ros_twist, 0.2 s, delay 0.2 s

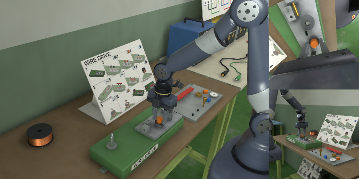R 423 90 98, 0 -1 -100, -100 -3 0, 37. Base. Camera -40 824 719, 55 -67 -49, -76 -65 4

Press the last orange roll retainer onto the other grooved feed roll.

twist: {linear: {x: 0.001, y: 0.000, z: 0.044}, angular: {x: 0.00, y: 0.00, z: 0.00}}
gripper: {position: 0.035}
cmd_vel: {linear: {x: 0.000, y: 0.000}, angular: {z: 0.00}}
